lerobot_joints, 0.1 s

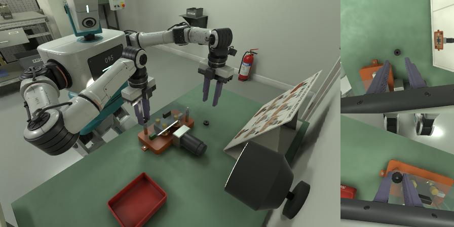R joints 91 31 -74 117 -81 104 -85, 359 -90 113, 0 1 -100, 12 99 1, 27. L joints 101 16 -86 60 -84 101 116, 570 114 142, 0 0 -100, 95 -32 0, 40. Torso joints 237. Base. Camera 692 -508 575, -35 69 -64, 89 45 -1
{"right_j1.pos": 91.4, "right_j2.pos": 30.6, "right_j3.pos": -73.8, "right_j4.pos": 116.8, "right_j5.pos": -81.0, "right_j6.pos": 103.7, "right_j7.pos": -85.4, "right_grip.pos": 21, "left_j1.pos": 100.9, "left_j2.pos": 15.7, "left_j3.pos": -86.1, "left_j4.pos": 59.6, "left_j5.pos": -84.3, "left_j6.pos": 101.3, "left_j7.pos": 116.2, "left_grip.pos": 31, "t1.pos": 237.4, "forward.pos": 0.0, "left.pos": 0.0, "turn_left.pos": 0.0}

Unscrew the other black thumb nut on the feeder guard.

{"right_j1.pos": 89.9, "right_j2.pos": 30.2, "right_j3.pos": -72.2, "right_j4.pos": 116.6, "right_j5.pos": -81.7, "right_j6.pos": 105.2, "right_j7.pos": -112.7, "right_grip.pos": 18, "left_j1.pos": 100.9, "left_j2.pos": 15.7, "left_j3.pos": -86.1, "left_j4.pos": 59.6, "left_j5.pos": -84.3, "left_j6.pos": 101.3, "left_j7.pos": 116.2, "left_grip.pos": 31, "t1.pos": 237.4, "forward.pos": 0.0, "left.pos": 0.0, "turn_left.pos": 0.0}
